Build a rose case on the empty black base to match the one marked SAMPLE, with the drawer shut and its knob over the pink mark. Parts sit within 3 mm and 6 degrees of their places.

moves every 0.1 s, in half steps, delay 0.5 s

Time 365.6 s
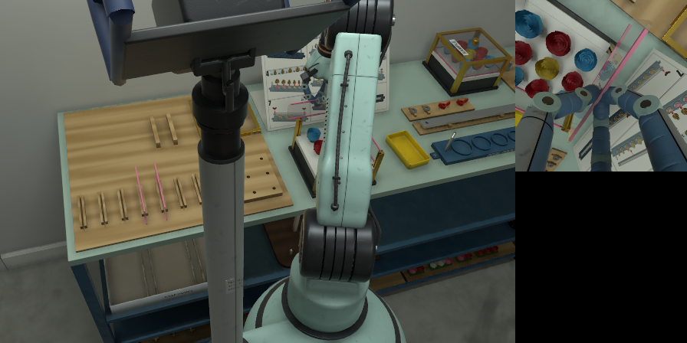C549 R559708499494600497469501595000t500490646i505503646m495503645e551605426

hold
R500500500
hold
R500496500503500503500
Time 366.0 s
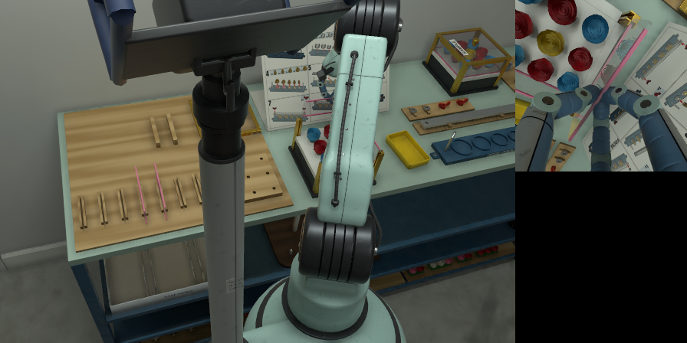C549 R566712503495600498470501595000t500490646i505503646m495503645e554609429

R499494499506500503500
R499494501503500503500
R498496504500500503500
R500498506500500503500
hold
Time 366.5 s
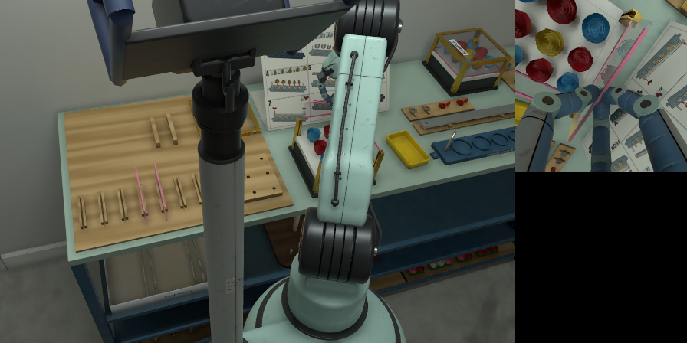C549 R566712503495600498470501595000t500490646i505503646m495503645e554609429

hold
hold
R500502500
R500502500499500501500
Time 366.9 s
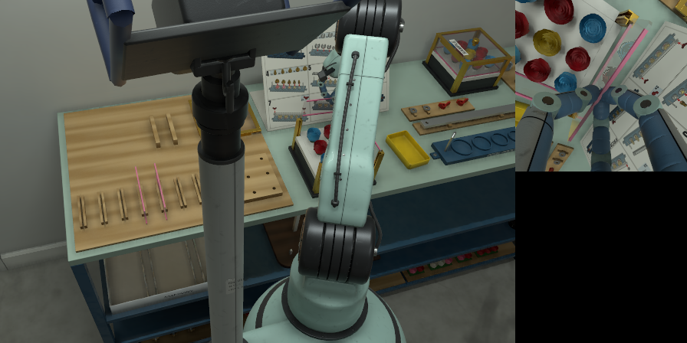C549 R566711504493600500470498595000t500490646i505503646m495503645e554608429

R500504500
R500506500
R500508500
R500510500
R501508501
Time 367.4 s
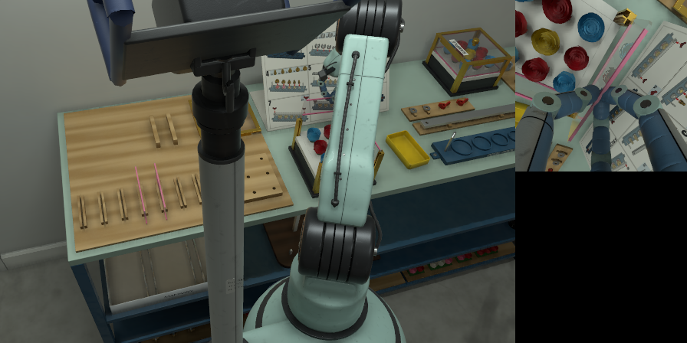C549 R566711504492600500470498595000t500490646i505503646m495503645e554609429

hold
R503500500
R504498502
R504500502
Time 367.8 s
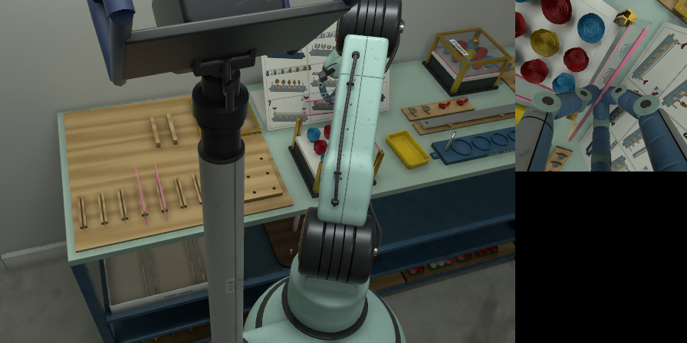C549 R566712504491600499470498595000t500490646i505503646m495503645e555609430

R500502500500498497500
hold
R497504500501500499500
R499506501
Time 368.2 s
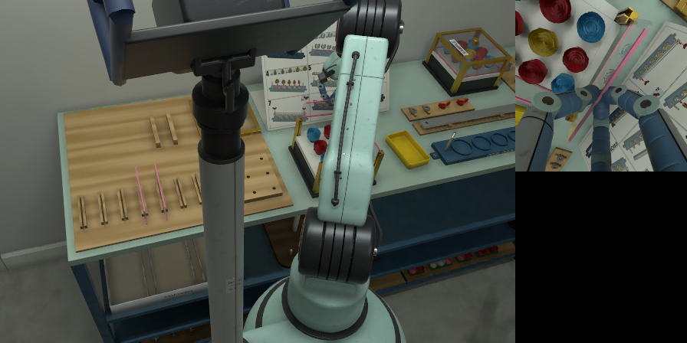C549 R566713504491600499470498595000t500490646i505503646m495503645e555610430

R499508501501500499500
R499506501
hold
R500500500
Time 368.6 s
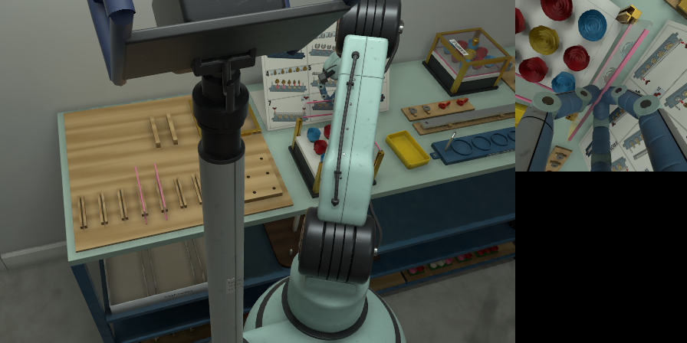C549 R567713504492600499469499595000t500490646i505503646m495503645e555610430

hold
R500500500
R499502499
R497506497500500497500
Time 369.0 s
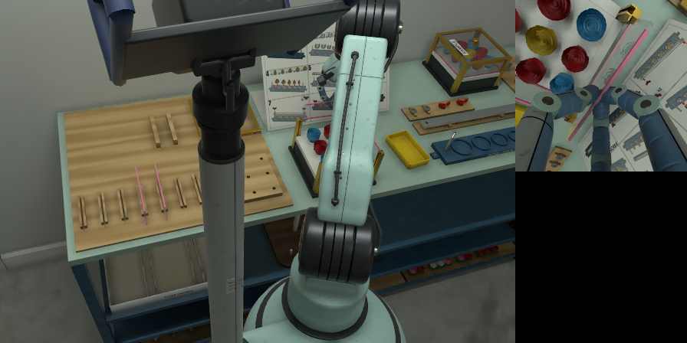C549 R566715505493600500469498595000t500490646i505503646m495503645e554610430

R496510496502498496500
R497510497
R499510499500500497500
R500510500500500497500
R500512500
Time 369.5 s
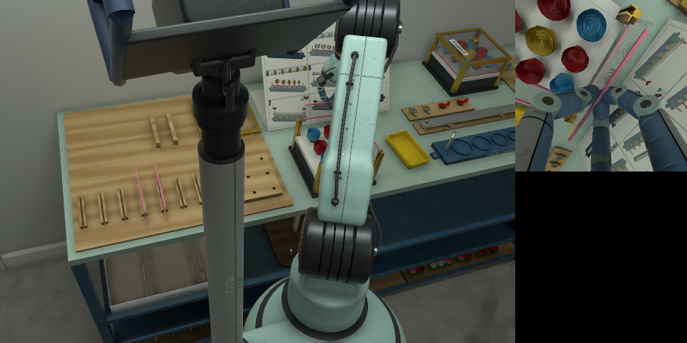C549 R566715504493600500470498595000t500490646i505503646m495503645e554610430

R500512500501500499500
R499510499
R499510499
R499512499
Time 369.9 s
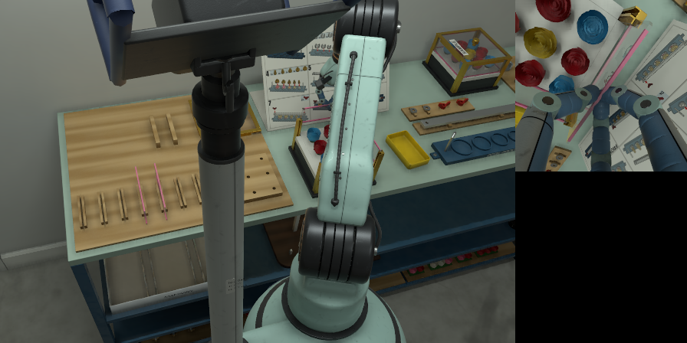C549 R566717504496600501469498595000t500490646i505503646m495503645e553610431

R499512499
R501512499
R500512500
R500512500
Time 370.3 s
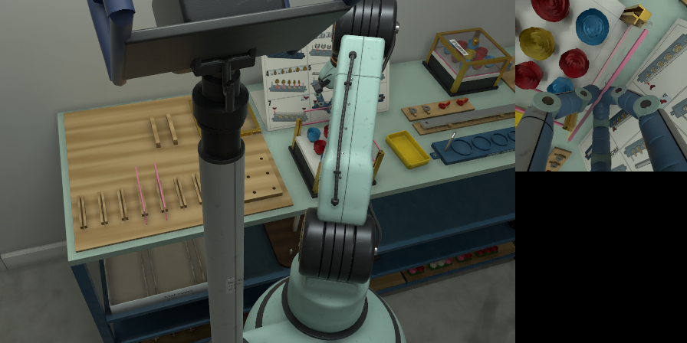C549 R566719504497600501469498595000t500490646i505503646m495503645e553610431

R499510499
R499510499500500497500
R499512499
R499510499500500500500
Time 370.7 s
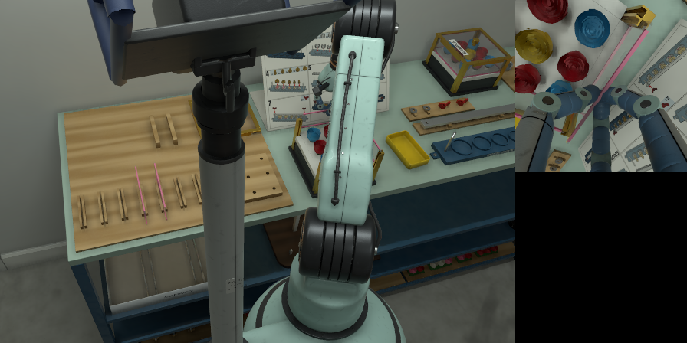C549 R566722504497600501469498595000t500490646i505503646m495503645e553612432

R499508499
R499508499
R499508499
R499506499
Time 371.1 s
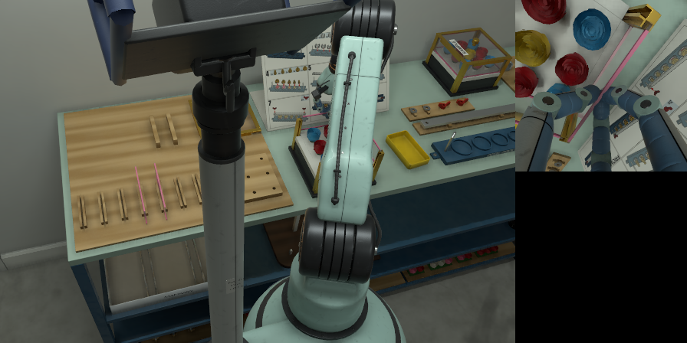C549 R566724504498600501469498595000t500490646i505503646m495503645e553612433

hold
hold
Rt500511494i485491490m514492491
Rt500501499i498499499m502499499
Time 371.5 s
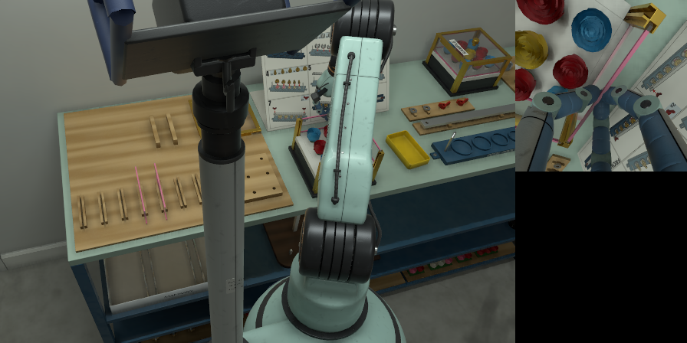C549 R566726504498600502469498595000t500490646i505503646m495503645e553613433

R500502500t500498500i502501500m498501500
Rt500496500i503501500m497501500
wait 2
Rt500502500
Ri501500500
R499500501t500495500i511505499m492504499
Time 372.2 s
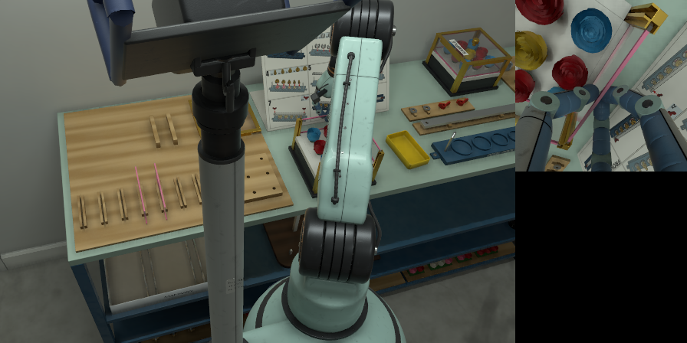C549 R566727504498600501469498595003t500488646i506505647m493505646e553613434

Ri513506500m489505500
R500498503t500493500i510505500m491505500
R500496503i504502501m496502501
R500492500i500500501
R499482499m500500501
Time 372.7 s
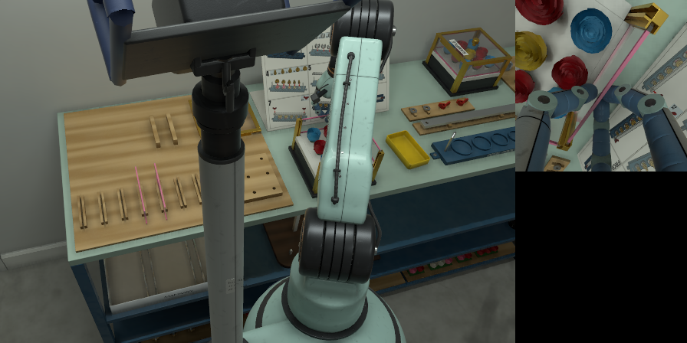C549 R566727504498600501469498595006t500487646i508506646m491506646e553614434

R500472500
R501464501
R501466501
R500482500
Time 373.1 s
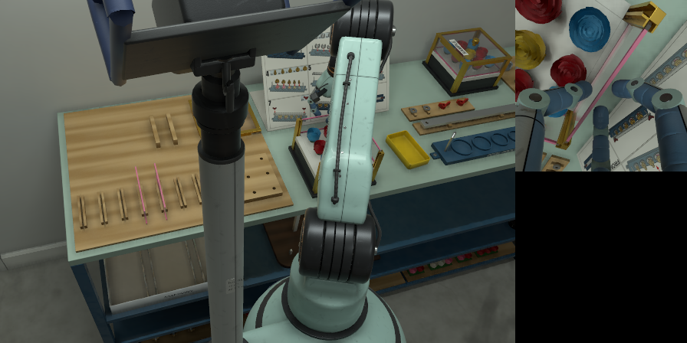C549 R565727504498600501469498595025t500480646i519511646m482510646e553614434

R500496500
hold
hold
R489492494
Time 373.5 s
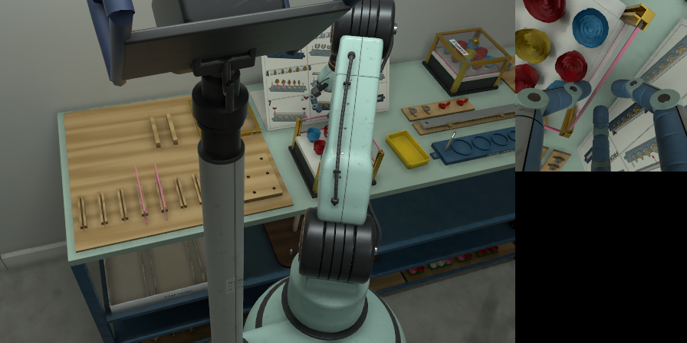C549 R566720504498600502469498595025t500480646i518510647m482510647e553610431

R476486489
R461482481500496500500
R449484476500490500500
R442490472500480500500
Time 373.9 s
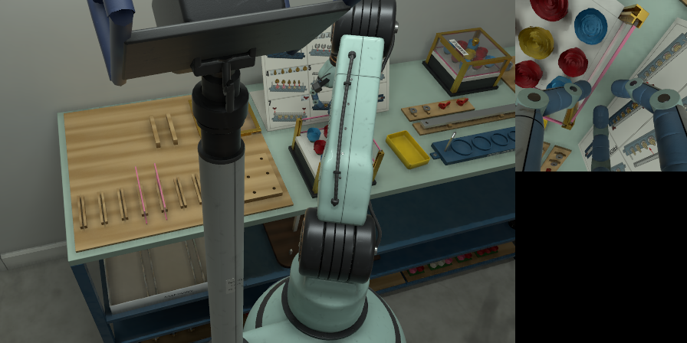C549 R565719504498600502469498595025t500480646i518510647m482510647e553610431

R439496469500472500500
R439498469499468499500
R443498470499466499500
R445498469500466500500
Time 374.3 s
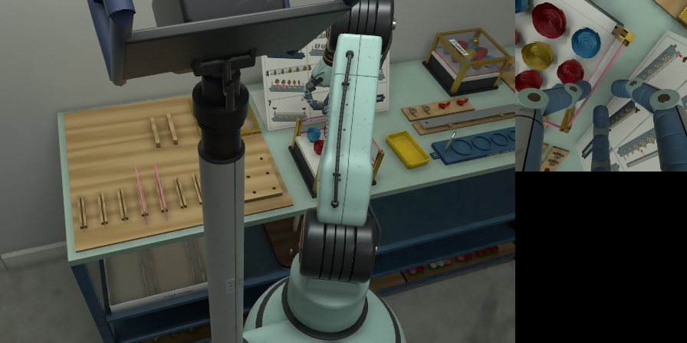C549 R559716501498600502467498594025t500480646i518510647m482510647e550607428

R447498472500466500500
R449500474499466501500
R452500477499466501500
R452500477500466500500
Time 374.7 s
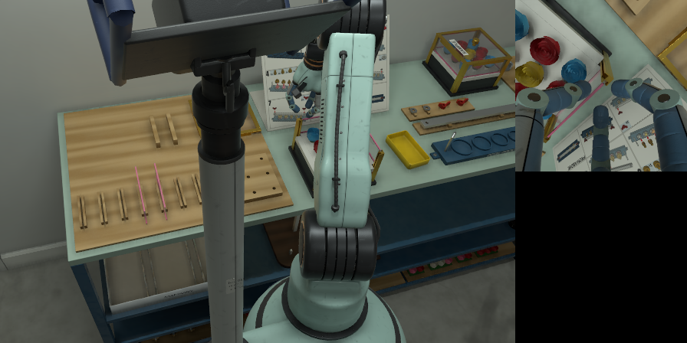C549 R546715494498600501448498585025t500480646i518510647m482510647e545603423

R452500477500468500500
R452500477500468500500
R453500478500466500500
R454502477500466500500
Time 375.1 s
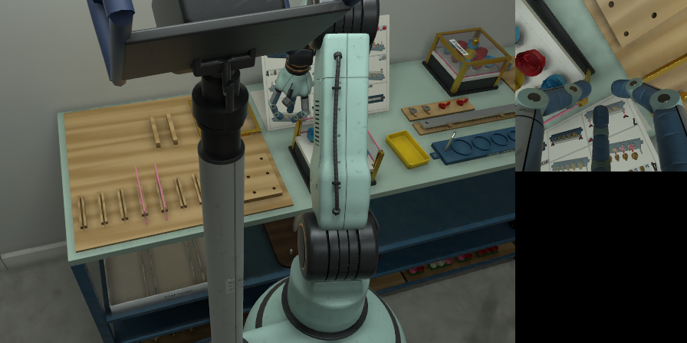C549 R534715487498600501425498567025t500480646i518510647m482510647e539599418

R454500474500468500500
R453500475499468499500
R452502477499466499500
R450502478500466500500
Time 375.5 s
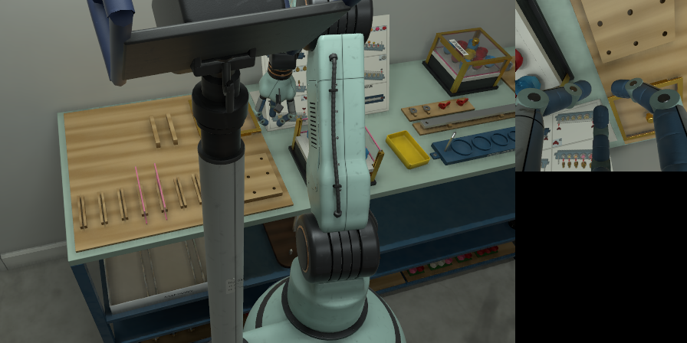C549 R523715482498600501411498546025t500480646i518510647m482510647e535597415

R450502478500468500500
R449502474500468500500
R445502469500466500500
R441500468500466500500
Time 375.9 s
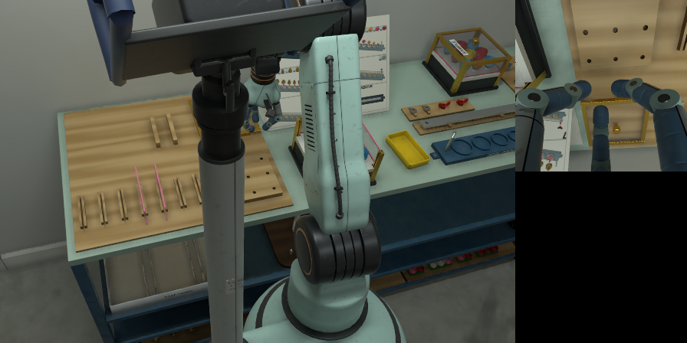C549 R515715477499600500403499525025t500480646i518510647m482510647e532596413

R439498469499466501500
R438498467499466501500
R435502467500470500500
R427508461500482500500
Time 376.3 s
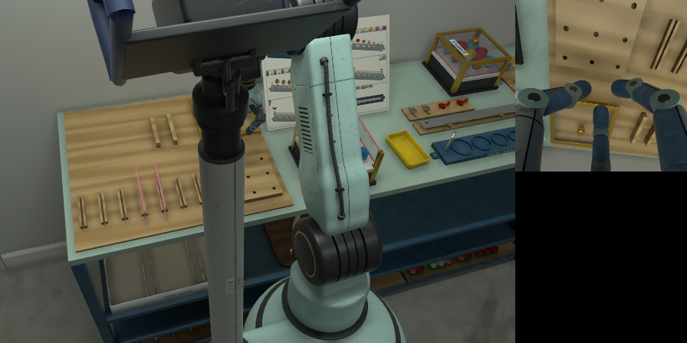C549 R502715471500600500400500497025t500480646i518510647m482510647e527595410

R417514457
R414522459
R414530462
R418534464
